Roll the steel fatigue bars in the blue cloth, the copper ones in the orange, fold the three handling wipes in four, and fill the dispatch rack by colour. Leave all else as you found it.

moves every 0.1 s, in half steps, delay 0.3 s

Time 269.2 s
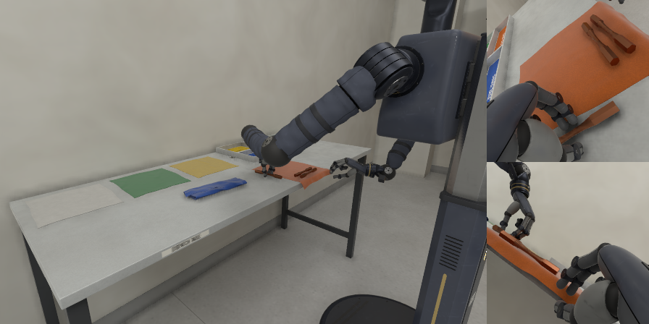C516 R605603550422557525446418518013t515533624i524561625m506561625r490541566l479539559e700534558 L526597538502600503437503422021t515472625i523435626m506435625r490460566l479461559e524548443

L501506502t500495500i500506500m500505500
Lt500500499i500503500m500506500
Lt501493497i499504498m500503498r500500499
Lt501486495i499506497m499505497r500500497l500500498
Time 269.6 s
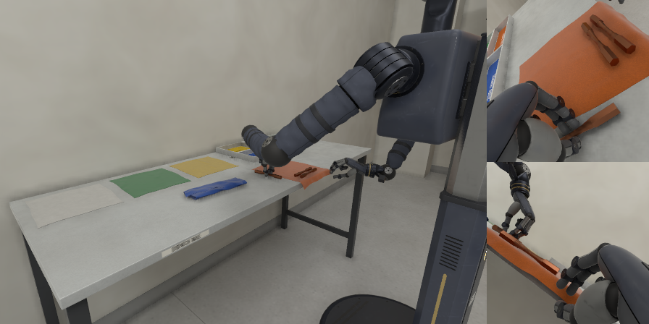C516 R605603550422557525446418518013t515533624i524561625m506561625r490541566l479539559e700534558 L526597538502600502437503422007t515464625i524442626m507442626r490460566l479461559e524548443

Lt502480493i498507497m499506496
L500506497r500500497l501500497
Lr500500497
L500504500t502483494i499508497l501499498
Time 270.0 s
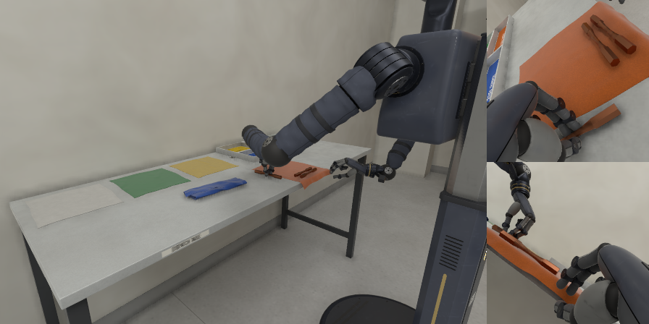C516 R605603550422557525446418518013t515533624i524561625m506561625r490541566l479539559e700534558 L527597538502600502437503422005t515465624i524445625m507444625r490460565l479461559e524548444

Lr500500497l500500498
hold
Lr500499497l500500498
hold
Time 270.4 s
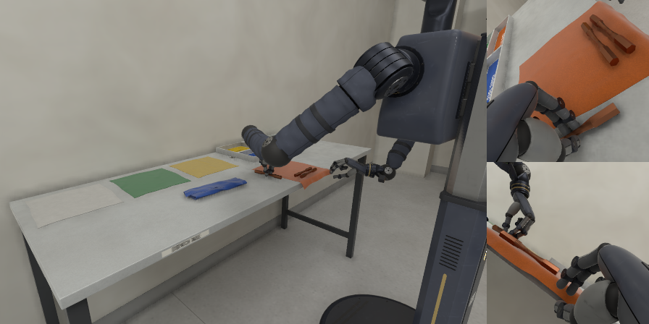C516 R605603550422557525446418518013t515533624i524561625m506561625r490541566l479539559e700534558 L526597538502600502437503422004t515463624i524444625m506444625r490460561l479460555e524548444

Lr500499497l500499498
hold
L502500499
L502496499r500499499l500499499
L500492500
L500488500
L500488500
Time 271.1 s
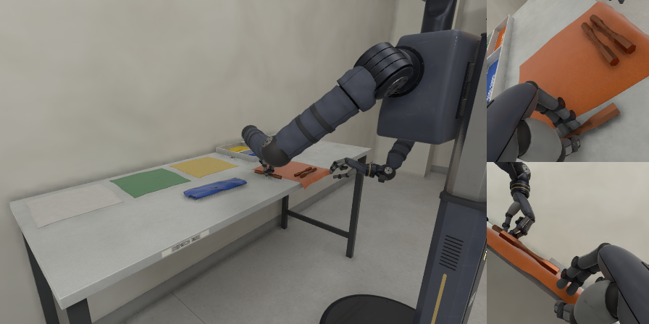C516 R605603550422557525446418518013t515533624i524561625m506561625r490541566l479539559e700534558 L527597538502600502437503422004t515463624i524444625m506444625r490459557l478460552e524548443

L500490500
L501492502500498500500
L503494500500494500500
L506496501500488500500
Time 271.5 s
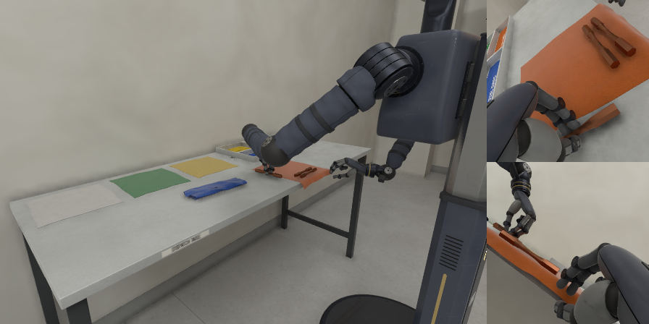C516 R605603550422557525446418518013t515533624i524561625m506561625r490541566l479539559e700534558 L527596538502600502437503422004t515463624i524444625m506444625r490458556l478459551e524548443

L507498502500482500500
L509498506500478500500
L509498506498474501500
L512498506498470501500
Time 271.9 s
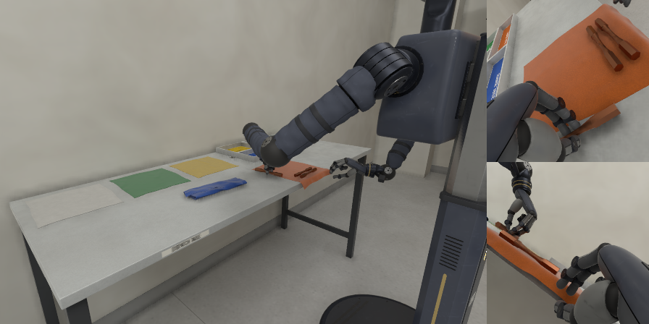C516 R604603550422557525446418518013t515533624i524561625m506561625r490541566l479539559e700534558 L527595538502600502441503419004t515463624i524444625m506444625r490458556l478459551e524548442

L514498505500466500500
L515498507501466502500
L516498508498466501500e508510494
L517500510498464501500
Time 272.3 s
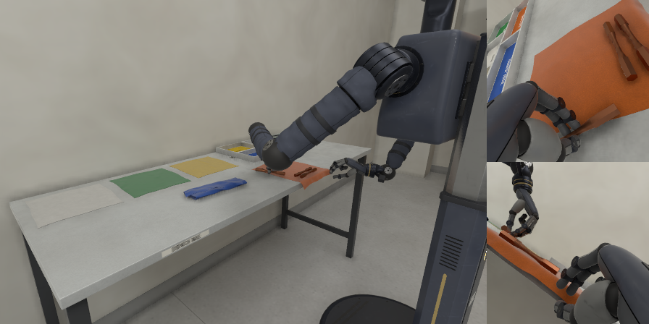C516 R604603550422557525446418518013t515533624i524561625m506561625r490541566l479539559e700534558 L529594540502600502458502409004t515463624i524444625m506444625r490458556l478459551e525550440

L516498508500464500500
L518498507500468500500
L519498509500470500500t502484494m500508496r499499499
L519498509500470500500
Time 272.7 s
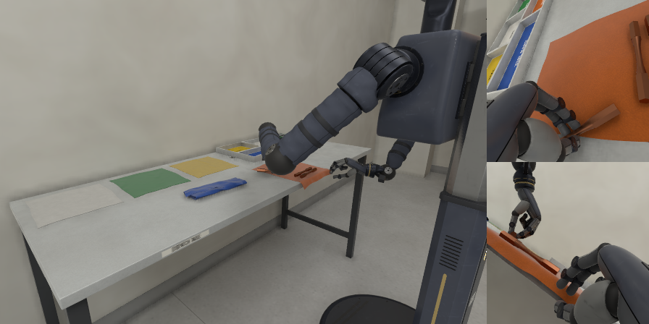C516 R604603550422557525446418518013t515533624i524561625m506561625r490541566l479539559e700534558 L532594541500600502483502401004t515463624i524444625m506444625r490458556l478459551e527553438

L519498509498470501500
L520500510498468501500
L524498512500466500500
L526498511500466500500
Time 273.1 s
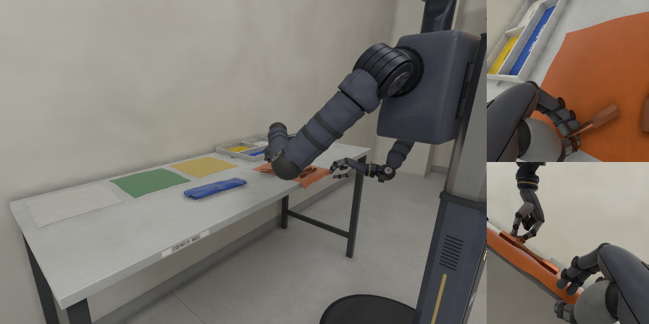C516 R604603550422557525446418518013t515533624i524561625m506561625r490541566l479539559e700534558 L536594543500600502507502400004t515463624i524444625m507444625r490457556l478459551e532557439

L528498511498466501500
L530498510498468501500
L528498511500468500500
L528498511500470500500
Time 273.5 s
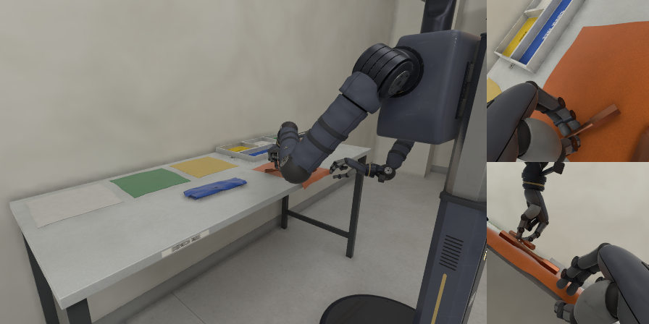C516 R604603550422557525446418518013t515533624i524561625m506561625r490541566l479539559e700534558 L541594545500600501532501405004t515463624i524444625m507444625r490457556l478459551e540561443

L530500510497472500500
L530500510497474500500
L527498510500478500500
L524498509500482500500
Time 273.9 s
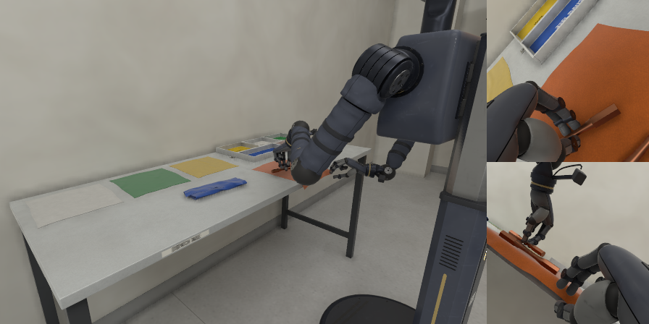C516 R604603550422557525446418518013t515533624i524561625m506561625r490541566l479539559e700534558 L547594548500600501554501416004t515463624i524444625m507444625r490457556l478459551e549564449

L522498506498486501500
L521498505498490501500
L521498505500492500500
L521500505500494500500
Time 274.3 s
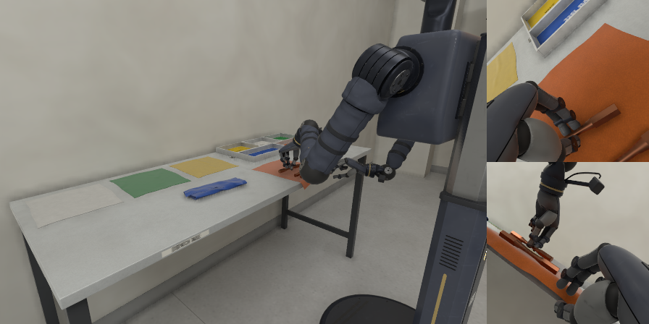C516 R605603550422557525446418518013t515533624i524561625m506561625r490541566l479539559e700534558 L553594550500600500567500426004t515463624i524444625m507444625r490457556l478459551e556565454

L522500503500496500500
L521500502500496500500
L518500501500496500500
L516500501500496500500
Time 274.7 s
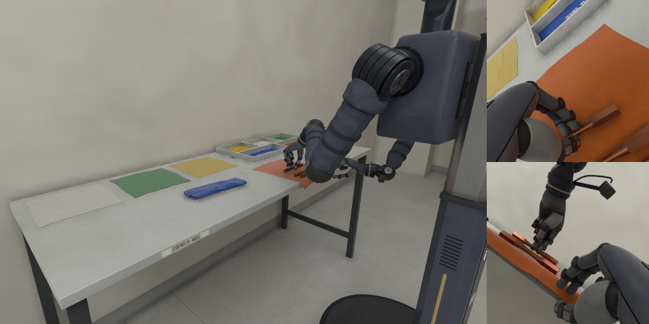C516 R604603550422557525446418518013t515533624i524561625m506561625r490541566l479539559e700534558 L558594551500600500572500431004t515463624i524444625m507444625r490457556l478459551e560566457

L516500501500496500500e504498505
L513500500e496496505
L507500500e491496504
L504502499e487496502
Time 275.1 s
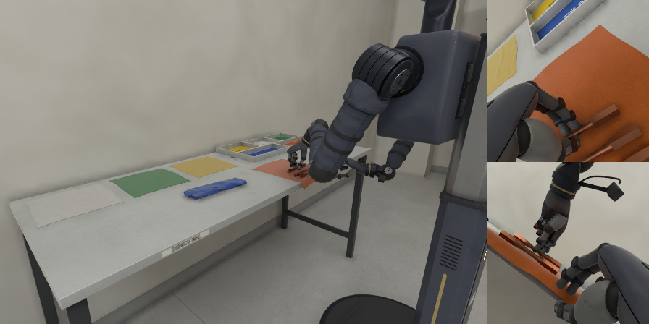C516 R605603550422557525446418518013t515533624i524561625m506561625r490541566l479539559e700534558 L561594552500600500574500433004t515463624i524444625m507444625r490457556l478459551e563566458

L504504499e486496501
L502508499e492498499
L502508499
L502508499
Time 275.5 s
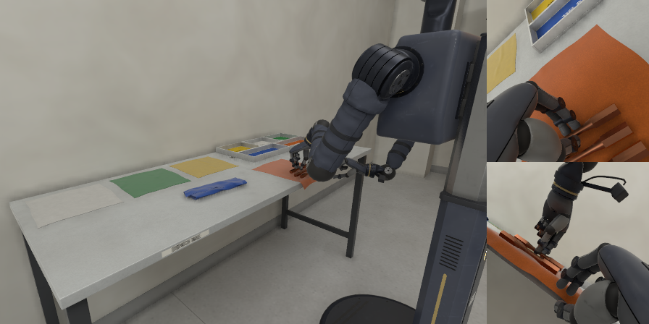C516 R604603550422557525446418518013t515533624i524561625m506561625r490541566l479539559e700534558 L564595552500600500575500434004t515463624i524444625m507444625r490457556l478459551e562565459

L502506499
hold
L500500500
hold
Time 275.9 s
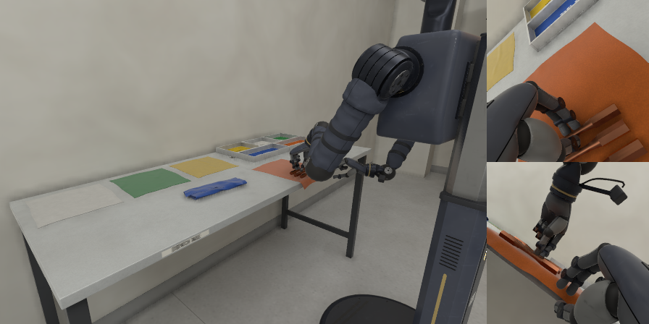C516 R604603550422557525446418518013t515533624i524561625m506561625r490541566l479539559e700534559 L564597552500600500575500434004t515463624i524444625m507444625r490457556l478459551e561565459

hold
Lt502488496i499506498m499506497
L498498501t501496499i500502499m499502499
L497498502t500501500i500499500m500499500
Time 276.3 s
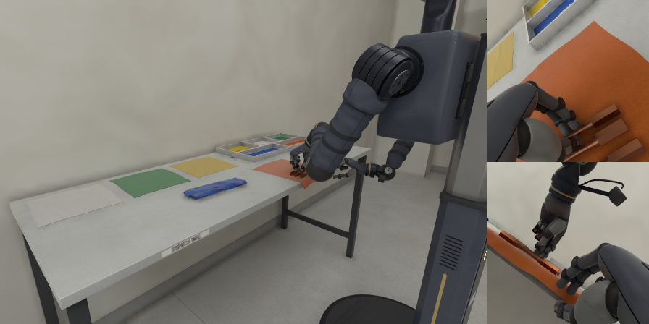C516 R605603550422557525446418518013t515533624i524561625m506561625r490541566l479539559e700534559 L564597552500600500575500434004t515463624i524444625m507444625r490457556l478459551e561565458

Lt500502500i500498500m500498500
Lt500503500i500497500m501497500
hold
Lm500498500
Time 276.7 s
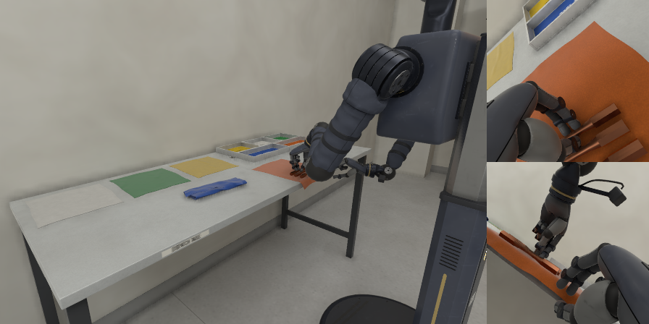C516 R605603550422557525446418518013t515533624i524561625m506561625r490541566l479539559e700534559 L564597552500600500575500434006t515464624i524443625m507443625r490457556l478459551e561565459

Li500498500m500498500r500500501
L500496500r500501501l500501501
L499490498m499499500r500501502l500501504
L499484498m499500500r500502506l500501503
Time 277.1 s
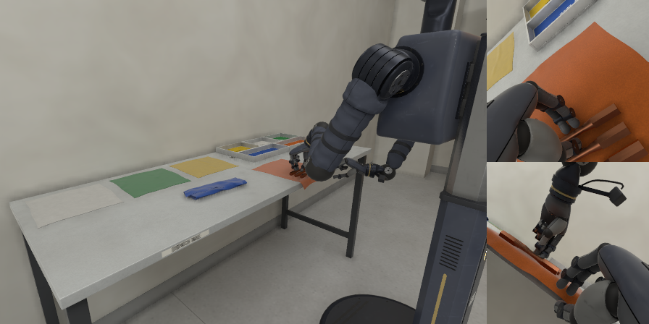C516 R605603550422557525446418518013t515533624i524561625m506561625r490541566l479539559e700534559 L564597552500600500575500434011t515467624i524441625m508440625r490457556l478459551e561565459

L499482498r500501504l501502504
L500482500l501502503
L500484500r500500502l501501503
L500490500
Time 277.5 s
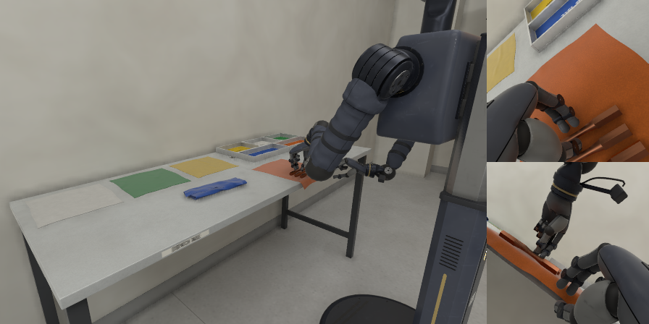C516 R605603550422557525446418518013t515533624i524561625m506561625r490541566l479539559e700534559 L564595552500600500575500434013t515467624i524439625m507439625r490459559l478460554e561565459

Lr500500502l501500502
Lr500500502
Lr500500502
Rt500496500i500504500m500504500 L499500498t500504500i499496500m500496500r500500502l500499501
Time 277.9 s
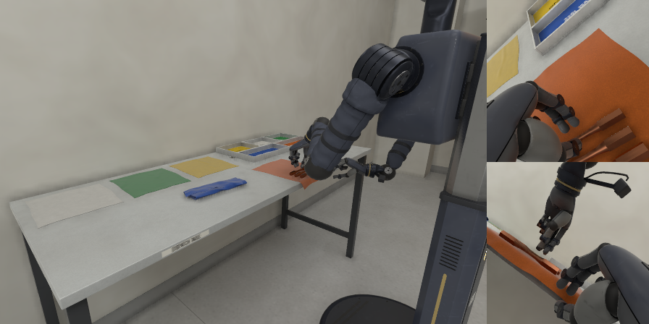C516 R605603550422557525446418518013t515533624i524561625m506561625r490541566l479539559e700534559 L564592552500600500575500434013t515467624i524439625m506439625r490459563l478461558e560564460

Rt500487500i500513500m500513500 L499496486505504504500t500513500i499488500m500488500
Rt501485500i500515500m500515500 L499492471508508507500t500515500i500485500m500485500
L497488460509510508500i500489500m500489500
L497486455510512510500
Rt500498500 L497486452513514510500
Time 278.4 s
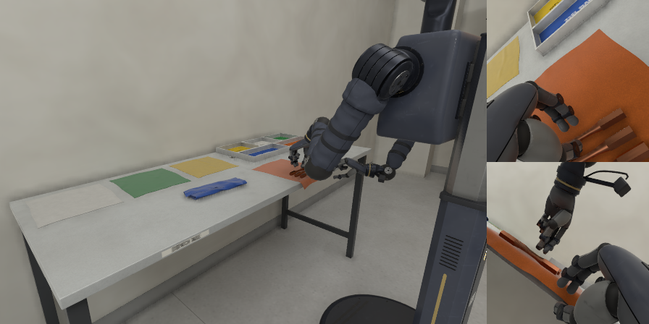C516 R605603550422557525446418518021t514529624i524565625m506565625r490541566l479539559e700534559 L563591551499600501574501433021t515471624i523435625m506435625r490459565l479461559e560565458

L497486452513514510500e466506438
L499488451514514512500
L500490453514514512500
L502494456514512512500
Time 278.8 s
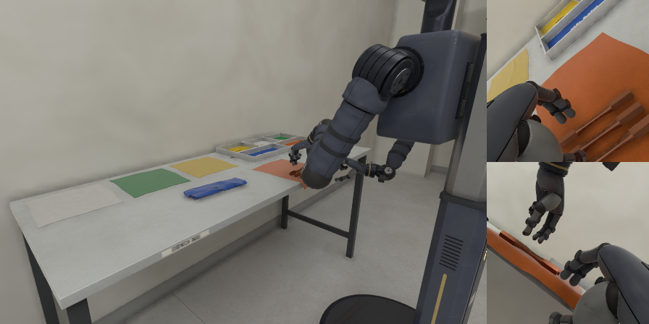C516 R605603550422557525446418518044t515518624i524576625m506576625r490541566l479539559e700534559 L563588542492599510567512427043t515482624i524424625m506424625r490459566l479461560e555568447

L503496460514510512500
L504500465517510513500
L504504465520510513500
L507508465522510513500
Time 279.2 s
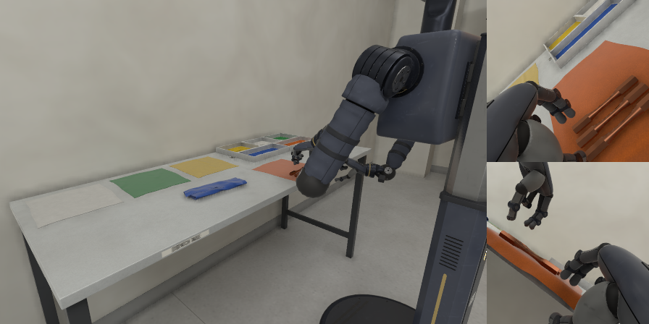C516 R604603550422557525446418518044t515517624i524576625m506576625r490541566l479539559e700534559 L562586532484596521558526423044t515483624i524424625m506424625r490459566l479461560e549568433

L508510464525512514500
L508512464526512515500e487486432
L508514464528510514500e491484437
L508518467528510514500e497484442
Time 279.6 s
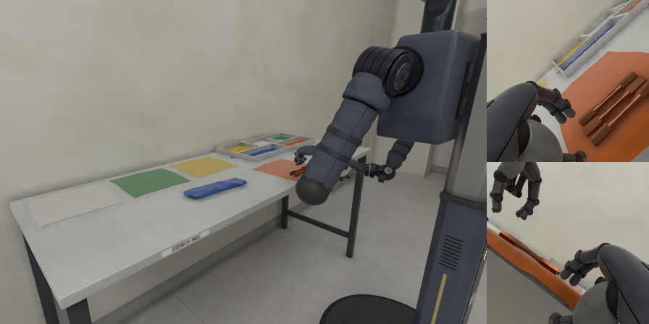C516 R604603550422557525446418518044t515517624i524576625m506576625r490541566l479539559e700534559 L563586525477590536548543424044t515483624i524424625m506424625r490459566l479461560e547567419

L509520468528510514500e499486448
L507518470527510513500
L507518472524510512500
R498498501 L505518479521508512500
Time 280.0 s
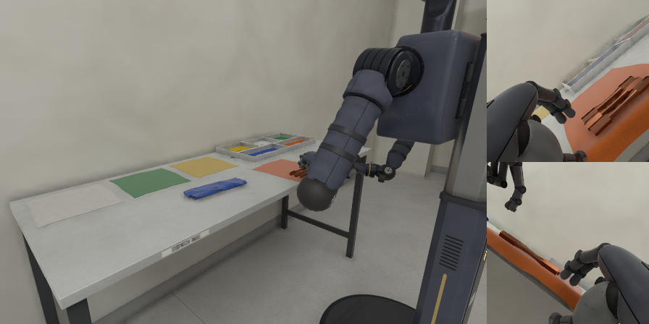C516 R604603550422557525446418518044t515517624i524576625m506576625r490541566l479539559e700534558 L565589518471578556537562431044t515483624i524424625m506424625r490459566l479461560e545564405

L505520484519506509500
R497498502 L502518489514504505500
R497498502 L501516492508502504500
R495496504 L500518497504502502500
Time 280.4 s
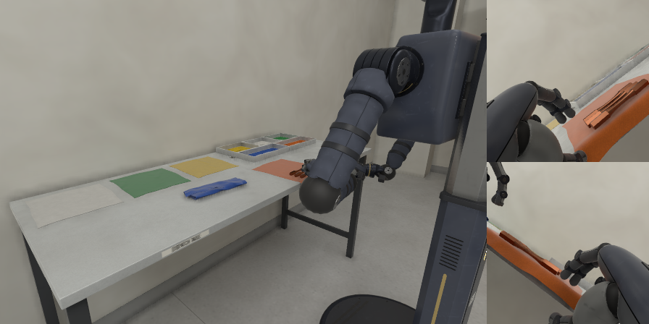C516 R604603550422557525446418518044t515517624i524576625m506576625r490541566l479539559e700534559 L566592513469564571525577441044t515483624i524424625m506424625r490459566l479461560e545562398

R495496504 L500520503
R496498505 L497520510
R496500505 L496522511
R495500504 L496518511
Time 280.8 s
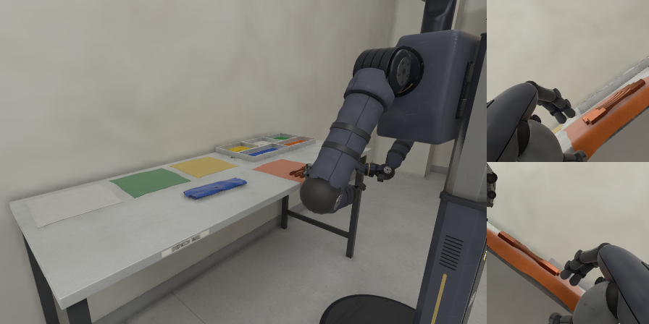C516 R604602551422557525446418518044t515517624i524576625m506576625r490541566l479539559e700534559 L567596511469558576522582447044t515483624i524424625m506424625r490459566l479461560e545562398

R494498502 L497512512
R491498504 L495506514
R488500507 L493502515
R486500508 L492500516
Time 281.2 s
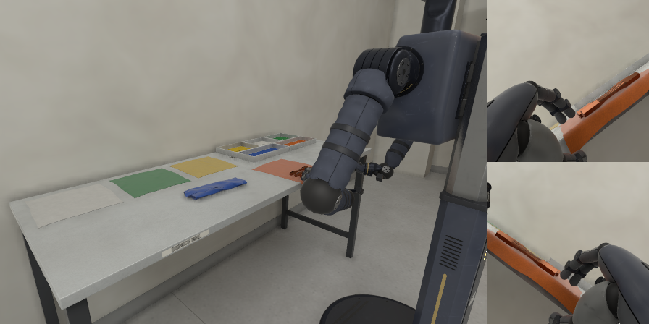C516 R603602552422557525446418518044t515517624i524576625m506576625r490541566l479539559e699534559 L566600513469558576521582447044t515483624i524424625m506424625r490459566l479461560e546563400

R482498509 L490500517
R480498510 L490500517
R482500509 L492500516
R485502506 L492500513
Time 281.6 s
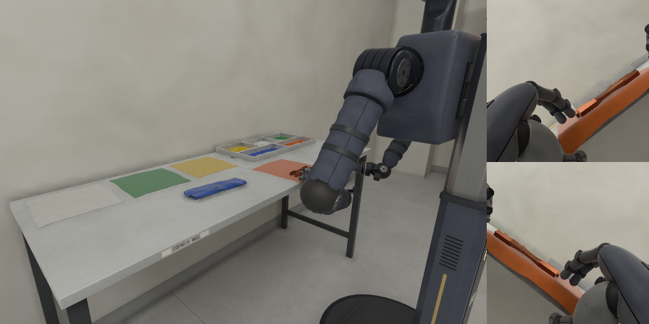C516 R600602553422557525446418518044t515517624i524576625m506576625r490541566l479539559e698534559 L565601516469558576521582447044t515483624i524424625m506424625r490459566l479461560e546564402

R486500505e485500506 L493500510
hold
L500498503
R500500500
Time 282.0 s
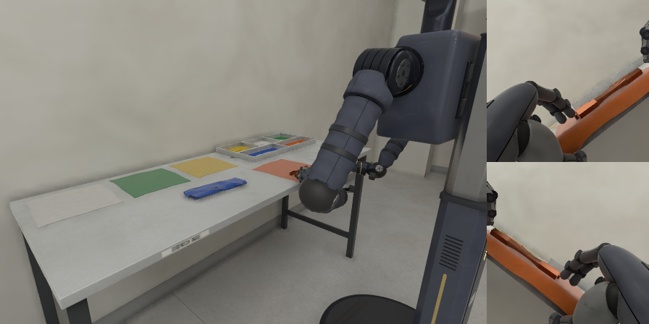C516 R596602555422557525446418518044t515517624i524576625m506576625r490541566l479539559e695535560 L563601520469558576522582447044t515483624i524424625m506424625r490459566l479461560e546565405

hold
hold
R498496501 L500498500
R498494501 L501496502
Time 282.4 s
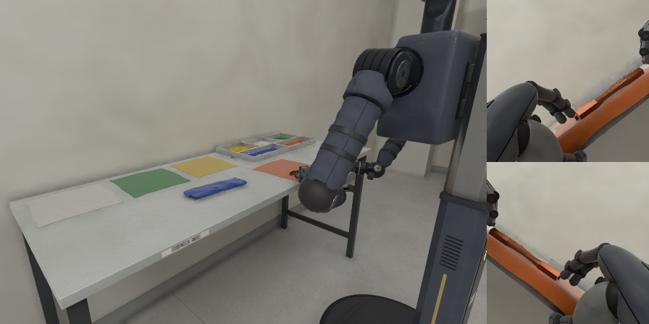C516 R595602555422557525446418518044t515517624i524576625m506576625r490541566l479539559e694535561 L562601521469558576521582447044t515483624i524424625m506424625r490459566l479461560e546565405

R500492500 L501494502
R500490500 L501492502
R502490499 L502492499
R503490498 L503490498
